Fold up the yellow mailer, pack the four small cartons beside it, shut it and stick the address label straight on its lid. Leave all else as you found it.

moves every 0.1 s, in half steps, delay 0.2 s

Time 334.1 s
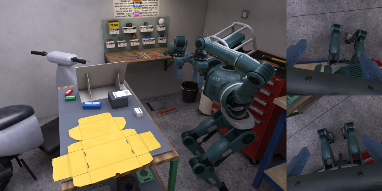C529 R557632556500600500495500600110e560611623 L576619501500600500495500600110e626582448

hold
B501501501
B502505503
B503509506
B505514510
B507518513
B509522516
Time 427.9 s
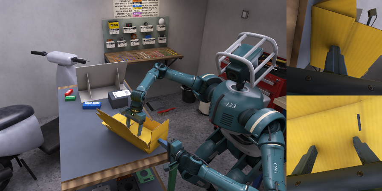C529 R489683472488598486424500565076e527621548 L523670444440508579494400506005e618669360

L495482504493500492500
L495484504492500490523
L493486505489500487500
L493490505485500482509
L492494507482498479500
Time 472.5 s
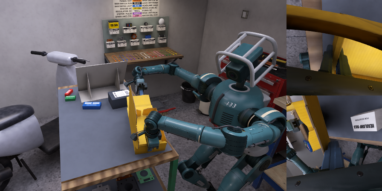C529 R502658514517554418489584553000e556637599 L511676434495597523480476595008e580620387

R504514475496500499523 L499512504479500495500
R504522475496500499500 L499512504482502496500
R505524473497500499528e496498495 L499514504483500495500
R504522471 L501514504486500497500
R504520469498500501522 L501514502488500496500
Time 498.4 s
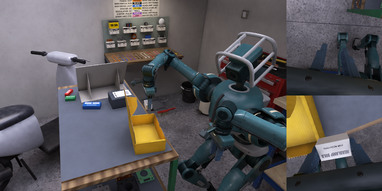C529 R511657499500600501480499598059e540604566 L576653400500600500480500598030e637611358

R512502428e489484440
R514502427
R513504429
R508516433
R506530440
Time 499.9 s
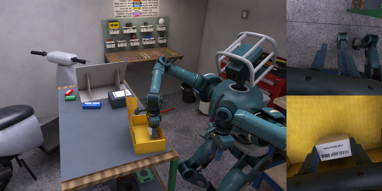C529 R515681467500600500480500598059e531608539 L576653400500600500480500598030e637611358

R500502500
R500504500500502500516
hold
hold
hold
R500496500
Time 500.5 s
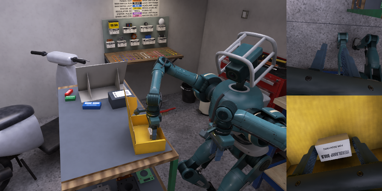C529 R515681467500600500481500598075e531608539 L576653400500600500480500598030e637611358

R500482500
R500462500
R501442502
R499430504
R497428516e519472517
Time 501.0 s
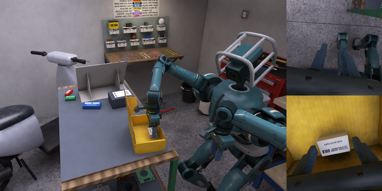C529 R515674467500600500480500598075e532606540 L576653400500600500480500598030e637611358

R498430530
R498442548
R496456559500504500500
R495470563499516504500
R498478565500526511500e526486561
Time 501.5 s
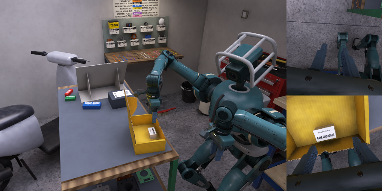C529 R515657477500600500482500598075e537600549 L576653400500600500480500598030e637611358

R499484562500530513500
R498488558500530513500
R498492554502530510500
R498492548503532509500
R499494543503532509500e520492527
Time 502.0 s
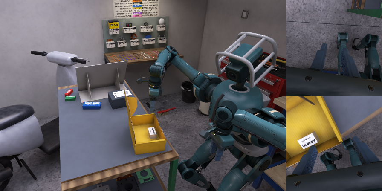C529 R514652494489599501509500600075e543598565 L576653400500600500480500598030e637611358

R498496541503532509500
R499496539503530509500
R500496536503530508500
R501498532503532508500
R499498528503530509500
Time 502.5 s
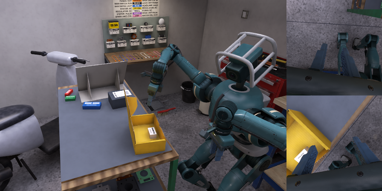C529 R514651505482598508538500592075e548597572 L576653400500600500480500598030e637611358

R499498520505524507500
R500500511501516504500
R499500504501508502500
hold
hold
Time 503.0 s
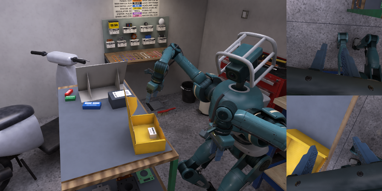C529 R514651510479597514556500583075e550597573 L576653400500600500480500598030e637611358

hold
R500498500 L500496500
R500488500e498490501 L500488500e501484502
R500474500e498476501 L500474500e501470502
R500464500e500464500 L500464500e498462501
R500454500e502458499 L500454500e498458501
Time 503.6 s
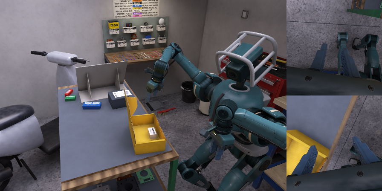C529 R514648510479597514555500583075e550594573 L576649400500600500480500598030e637608358

R500448500e502456499 L500448500e499454503
R500452500e500458500 L500452500e498456501
R500456500e499458498 L500456500e498458501
R500462500e499460498 L500462500e500460500
R500462500e500460500 L500464500e500460500
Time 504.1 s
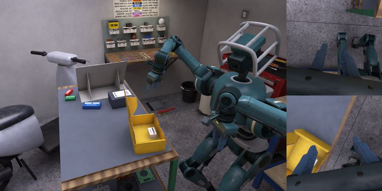C529 R514634510479597514555500583075e550582573 L576636400500600500480500598030e637596358

R500462500e500460500 L500462500e500460500
R500462500e500460500 L500460500e500460500
R500460500e500460500 L500460500e500460500
R500458500e500460500 L500460500e500460500
R500460500e500460500 L500462500e500460500
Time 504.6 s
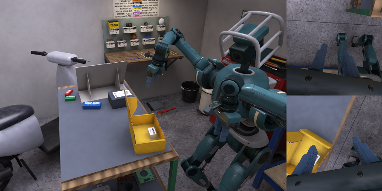C529 R514624510479597514555500583075e550571573 L576625400500600500480500598030e637585358

R500460500e500460500 L500460500e500460500
R500464500e498460501 L500462500e500460500
R500474500e497462499 L500472500e499464498
R500488500 L500488500
hold
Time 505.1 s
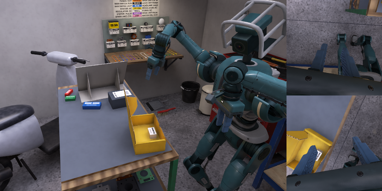C529 R514614510479597514555500583075e550560573 L576615400500600500480500598030e637574358

hold
hold
hold
hold
B500499500
B500497500
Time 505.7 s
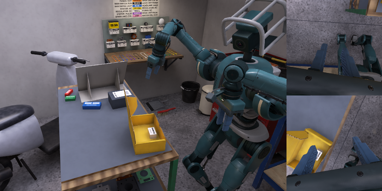C529 R514613510479597514555500583075e550560573 L576615400500600500480500598030e637573358

L500498500 B500495500
B501493500
B502491500
B502489500
B501486500
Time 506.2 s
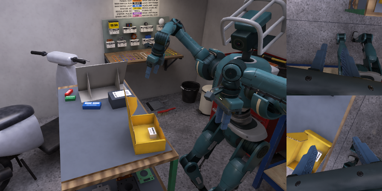C529 R512613512479597514555500583075e548560576 L575615402500600500480500598030e635573361

B501484500
B502482500
B503480500
B503478500
B503476500
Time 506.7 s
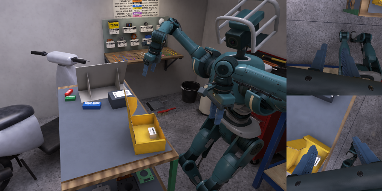C529 R508613521479597514555500583075e544560584 L570615411500600500480500598030e631573369

B503474500
L500500500 B503473500
B504471500
B504469499
B504468499
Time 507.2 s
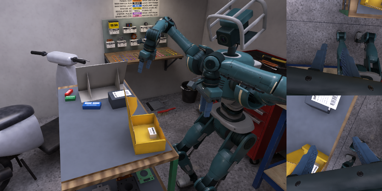C529 R501613534479597514555500583075e537560597 L563615424500600500480500598030e624573382

B504467500
B504465500
B504464500
B504464500
B505463500
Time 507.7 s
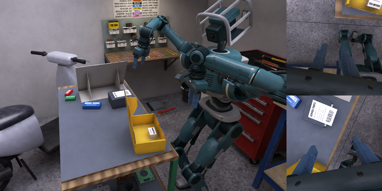C529 R492613551479597514556500583075e528560614 L554615440500600500480500598030e615573398

B505462500
B505461500
B505461500
B505460500
B505460500
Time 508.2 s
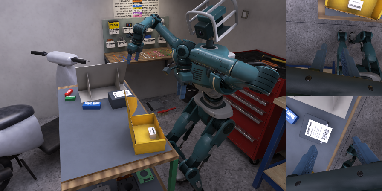C529 R482613570479597514556500583075e518560633 L544615459500600500480500598030e605573417

R500500500 B504460500
B504461499
B505461499
B505461500
B505461500
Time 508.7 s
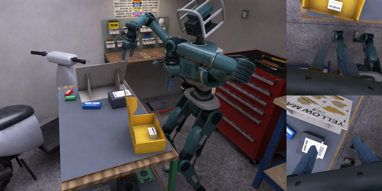C529 R472613589479597514556500583075e508560653 L534615479500600500480500598030e594573437

B505462500
B505463500
B504465500
B504465500
B504466500
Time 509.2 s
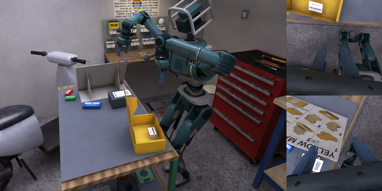C529 R462613608479597514556500583075e498560671 L524615497500600500480500598030e584573455

B504467500
B504469500
B504471500
B503472500
B503473500
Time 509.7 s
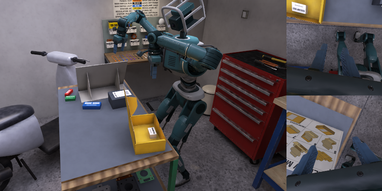C529 R453613624479597514556500583075e489560687 L515615513500600500480500598030e576573471

B503475500
B503478500
B502480500
B502481499
B502483499
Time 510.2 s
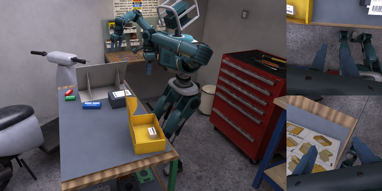C529 R447613635479597514556500583075e483560699 L509615525500600500480500598030e570573483

B502485500
B502488501
B501490500
B501492500
B501494500
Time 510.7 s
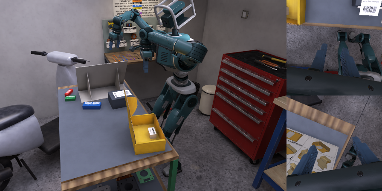C529 R443613642479597514556500583075e480560706 L505615532500600500480500598030e566573490

hold
hold
hold
hold
hold
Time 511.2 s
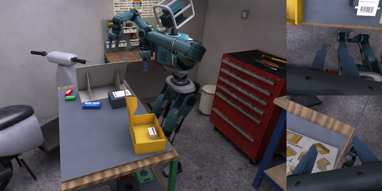C529 R443613643479597514556500583075e479560707 L505615533500600500480500598030e565573491

hold
L500502500502498499500
L502506499506494500500
L503514497511490500500
L505520496515484501500e516536486
L506524494519478500500
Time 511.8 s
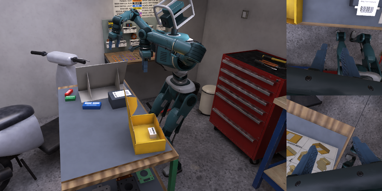C529 R443613644479597514556500583075e479560707 L505616533500600503477497597030e567576490

L509528490523472500500e530552483
L513532489527466499500
L518536485530458495500e551564488
L521536482532454495500
L525538476531448493500
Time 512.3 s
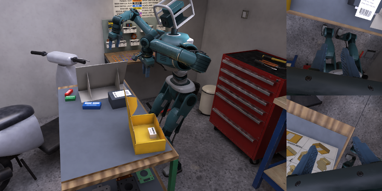C529 R443613644479597514556500583075e479559707 L507624531497597524453477585030e577590486

L530540472530442489500
L536540466529438487500
Re500502500 L543540461527436486500e594542530
L553538458524434483500
L563536452520426478500e606508551
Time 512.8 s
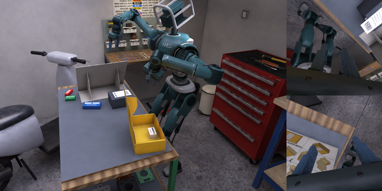C529 R443613644479597514556500583075e479560707 L516634523485587547415464539030e599605490

Re500496500 L567530450515428477500e598488558
Re502498499 L570526451511432479500e589474563
L572520453509434478500e580466567
L575510456504436477500e568452569
L577504459500440477500e555442569
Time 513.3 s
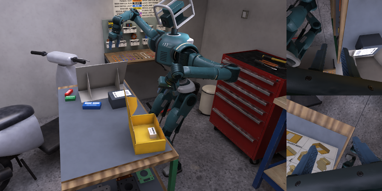C529 R443613644479597514556500583075e479559707 L533643510469584545406481472030e625601506

L574498463497446475500e543440567
L566492465496452478500e531440561
L561490469493456481500e520440556
L553486476492462484500e515442552
L544486482493470486500e507450542
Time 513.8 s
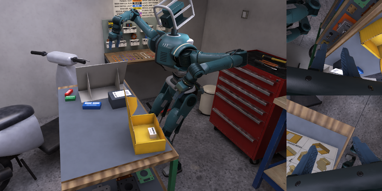C529 R443613644479597514556500583075e479559707 L553643500468591527432498427030e636585524

L535488485495476487500
L526488489497482491500e499470526
L516492492496488495500
L509496497
hold
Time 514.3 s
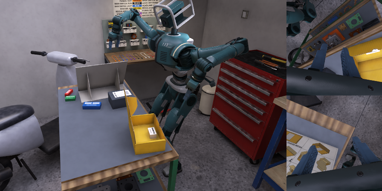C529 R443613644479597514556500583075e479560707 L563639495474595515452500412030e637575533

hold
hold
hold
B500500496
B500500488
B500500479
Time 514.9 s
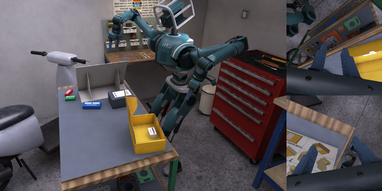C529 R443613644479597514556500583075e479559707 L564639495474596514453500412030e636575533

B500500470
B500500461
B501501453
B501501446
B500500440
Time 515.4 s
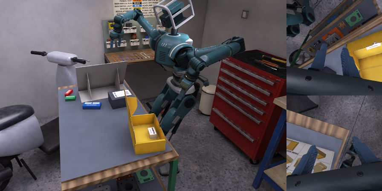C529 R446613657480597516565500576075e491559717 L550639496476596517443500418030e625575524

B500500434
B501500429
B501501425
B500501423
L500500500 B500500421
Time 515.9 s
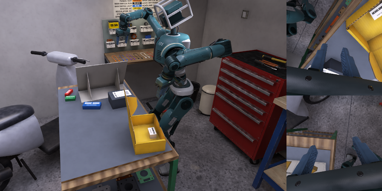C529 R458613684485597520582500558075e518559732 L519639502481596522424500434030e597575511

B501500420
B501500421
B501501422
B500501424
B500500428
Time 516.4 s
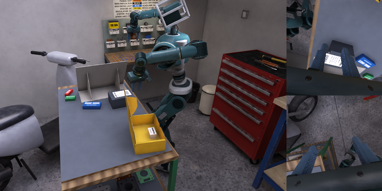C529 R482613712492597524595500531075e554560739 L485639520488596527408500460030e563575505

B500500433
B501500438
B501500444
B500500451
B500501460
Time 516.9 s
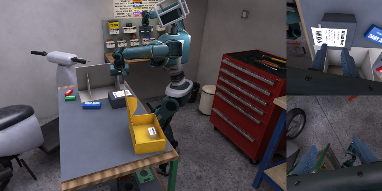C529 R509613729498597525600500505075e584560738 L462639543496596529401500486030e534575509

B500501468
B500500476
B500500485
hold
hold
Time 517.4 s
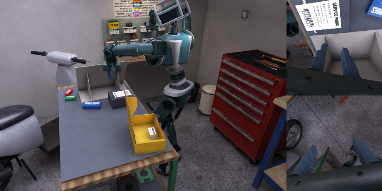C529 R523613735502597525600500492075e597559734 L453639557500596529400500499030e521575512

hold
hold
hold
L484500491
L465502481503498501540
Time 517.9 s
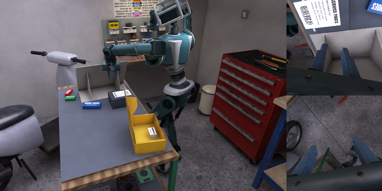C529 R524613735502597525600500491075e597559734 L452639557500596530400500499030e521575512

L447504472506498500540
L435502466506496500540
L426504467506496500540
L426508472507496502539
L425510474507496502500
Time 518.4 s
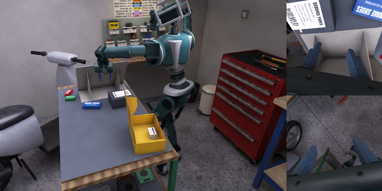C529 R524613735502597525600500491075e597559734 L437640550499594534400500496062e510578511

L425512476507496502500
L424516483507496502500
L423518487507496502500
L424518489507494502500
L424520491507494502500
